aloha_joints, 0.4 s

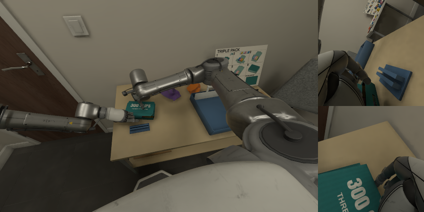R joints 69 43 -80 115 52 -76 78, 593 -64 53, -25 -7 -96, 95 19 -26, 60, tips 10 0 133, 15 105 135, 7 47 81, -11 43 71. L joints 84 49 -123 110 31 27 0, 500 8 38, 19 -53 -82, 57 74 -35, 50, tips 11 -5 134, 16 -97 136, 7 -47 80, -11 -44 71. Torso joints 674. Base. Camera 127 -27 587, 59 -23 -78, -36 -93 0
[1.461, 0.863, -2.142, 1.916, 0.538, 0.463, -0.006, 0.49, 0.011, -0.005, 0.134, 0.016, -0.097, 0.136, 0.007, -0.047, 0.080, -0.011, -0.044, 0.071, 1.201, 0.757, -1.398, 1.999, 0.909, -1.334, 1.365, 0.58, 0.010, 0.000, 0.133, 0.015, 0.105, 0.135, 0.007, 0.047, 0.081, -0.011, 0.043, 0.071, 0.674, 0.000, 0.000, 0.000]

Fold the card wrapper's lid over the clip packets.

[1.465, 0.859, -2.146, 1.909, 0.536, 0.471, -0.004, 0.48, 0.011, -0.005, 0.134, 0.017, -0.096, 0.135, 0.007, -0.047, 0.081, -0.011, -0.043, 0.072, 1.195, 0.760, -1.397, 2.005, 0.902, -1.328, 1.368, 0.55, 0.010, 0.000, 0.134, 0.018, 0.099, 0.136, 0.007, 0.047, 0.081, -0.011, 0.044, 0.071, 0.674, 0.000, 0.000, 0.000]
